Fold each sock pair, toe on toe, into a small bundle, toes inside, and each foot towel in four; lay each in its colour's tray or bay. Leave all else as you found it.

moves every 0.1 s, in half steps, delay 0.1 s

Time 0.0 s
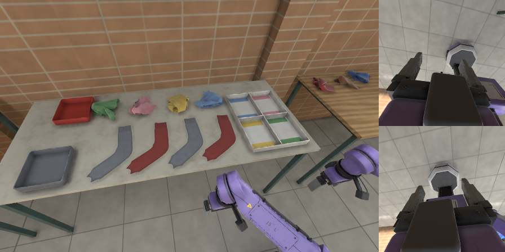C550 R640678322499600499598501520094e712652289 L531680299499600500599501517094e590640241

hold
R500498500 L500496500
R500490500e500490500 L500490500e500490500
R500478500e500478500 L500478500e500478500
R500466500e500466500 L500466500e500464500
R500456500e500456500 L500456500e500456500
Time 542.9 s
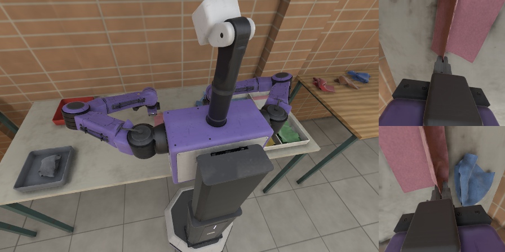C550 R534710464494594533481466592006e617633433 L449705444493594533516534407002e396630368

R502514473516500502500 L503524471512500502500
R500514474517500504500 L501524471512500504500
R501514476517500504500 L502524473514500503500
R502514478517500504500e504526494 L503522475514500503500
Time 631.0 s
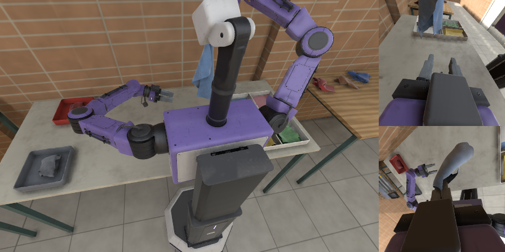C550 R526592456462592505592539496007e608571403 L481672448595531503502504400040e397638371

hold
hold
hold
hold
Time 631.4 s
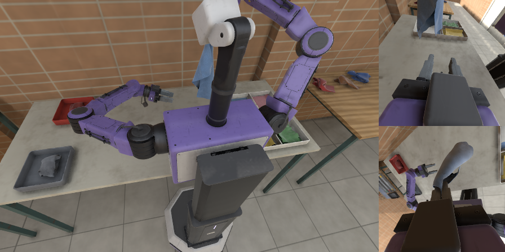C550 R526592456462592505592539496007e608571403 L481672448595531503502504400040e397638371

hold
hold
hold
hold
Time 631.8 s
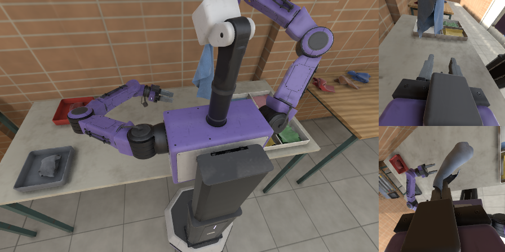C550 R526592456462592505592539496007e608571403 L481672448595531503502504400040e397638371

hold
hold
hold
hold
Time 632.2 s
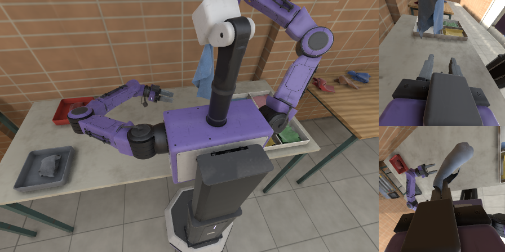C550 R526592456462592505592539496006e608571403 L481672448595531503502504400040e397638371

hold
hold
hold
hold
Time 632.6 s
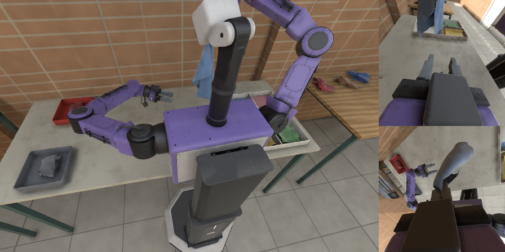C550 R526592456462592505592539496007e608571403 L481672448595531503502504400040e397638371

hold
hold
hold
hold
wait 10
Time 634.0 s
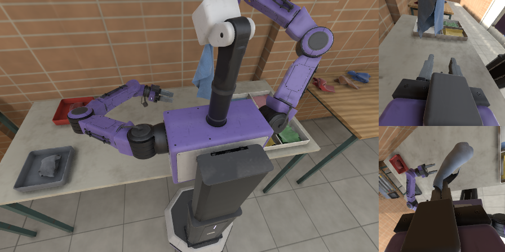C550 R526592456462592505592539496007e608571403 L481672448595531503502503400040e397638371

hold
hold
hold
hold
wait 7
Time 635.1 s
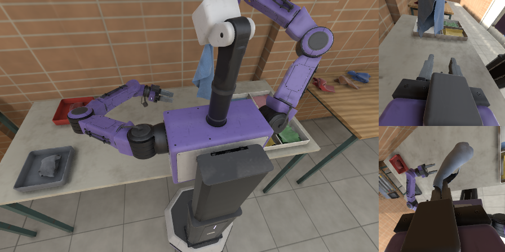C550 R526592456462592505592539496007e608571403 L481672448595531503502503400040e397638371

hold
hold
hold
hold
hold
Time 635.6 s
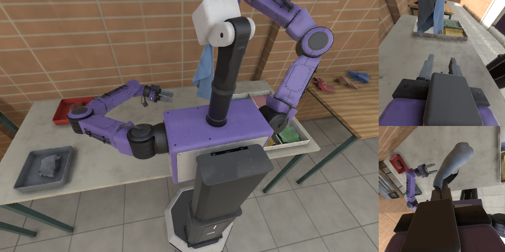C550 R526592456462592505592539496007e608571403 L481672448595531503502504400040e397638371

hold
hold
hold
hold
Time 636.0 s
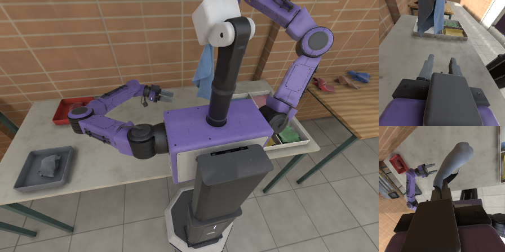C550 R526592456462592505592539496007e608571403 L481672448595531503502504400040e397638371

hold
hold
L513500505499502498500
L526498511500504496503
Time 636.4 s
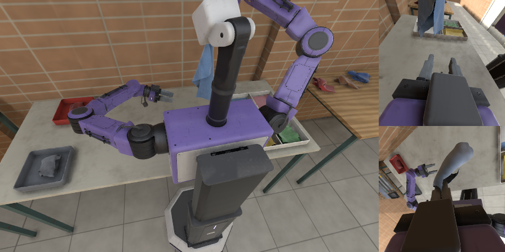C550 R526592456462592505592539496007e608571403 L481672448595531503502503400040e397638371

L539500516500508494500
L543500521499508492496
L550500523499508492500
L555500523501508491500
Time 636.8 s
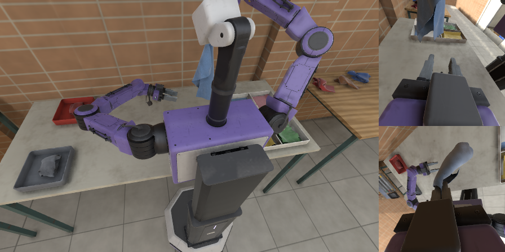C550 R527592456462592505592539496007e607571403 L487672451596527499498503400039e400639376

L557502524501508493500
L556502525500508494500
L553502524500508494500
L552502522499508492503
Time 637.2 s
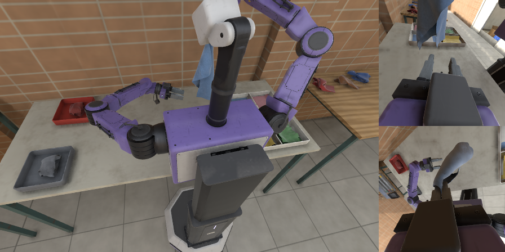C550 R526592456462592505592539496007e607571403 L497673455597523493493503400039e406642385

L551502518501508491500e540526535
L547502513501506493496
L542502509500504496500
L539506506
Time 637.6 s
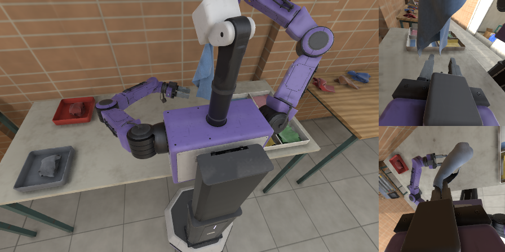C550 R527592456462592505592539496007e608571403 L506673459598518489488504401038e413645392

L539508501
L540510497
L538508493
L537508491500500500503
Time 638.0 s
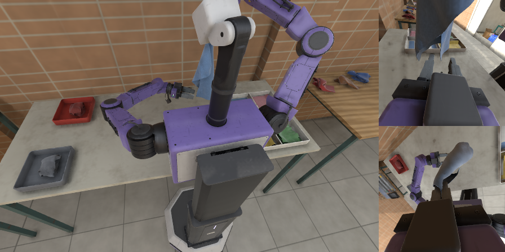C550 R527592456462592505592539496007e608571403 L513674459598518488487504401038e417647395

L533506491
L529506490500500500495
L521504493
L515502494
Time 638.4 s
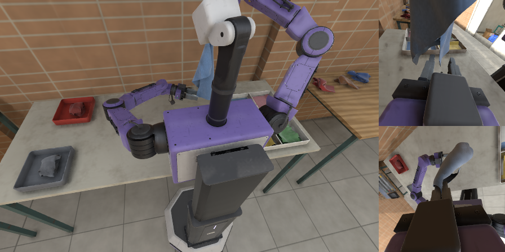C550 R527592456462592505592539496006e608571403 L519676457598517488487504401036e419648396

hold
hold
hold
hold
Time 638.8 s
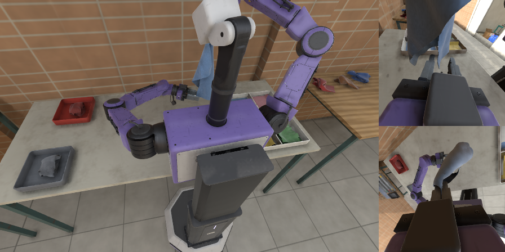C550 R527592456462592505592539496007e608571403 L520676457598518488487504401036e419648396

hold
hold
hold
hold
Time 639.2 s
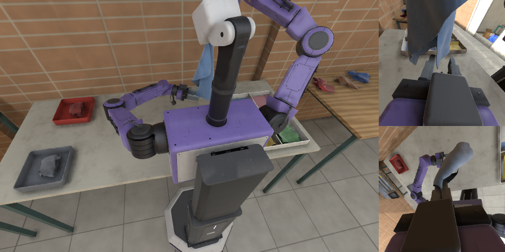C550 R527592456462592505592539496007e608571403 L520676457598517488487504401036e419648396

hold
L499504503500500500497
L499506507500500500494
L497508510
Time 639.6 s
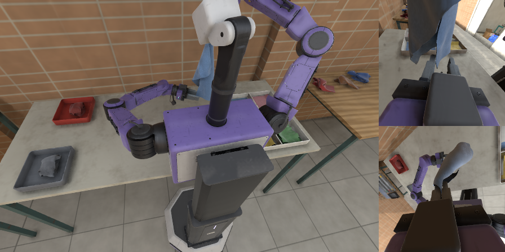C550 R527592456462592505592539496007e608571403 L520676457598517488487504401030e420648396

L497508510
hold
hold
hold
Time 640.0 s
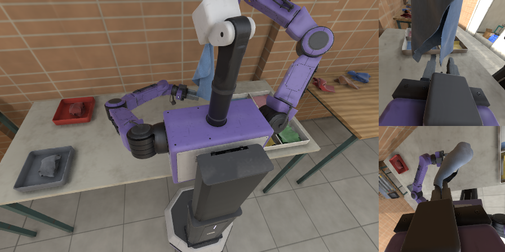C550 R527592456462592505592539496007e608571403 L519677458598517488487504401030e420648397

L500500500500500500493
hold
hold
hold
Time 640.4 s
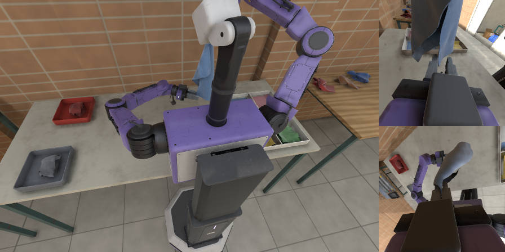C550 R527592456462592505592539496007e608571403 L519677458598517488487504401023e420648397

L500500500500500500492
hold
L500500500500500500494
hold
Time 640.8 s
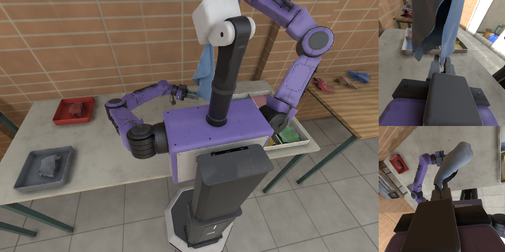C550 R527592456462592505592539496007e608571403 L519677458598517488487504401008e421648397

L500500500500500500492
hold
hold
hold
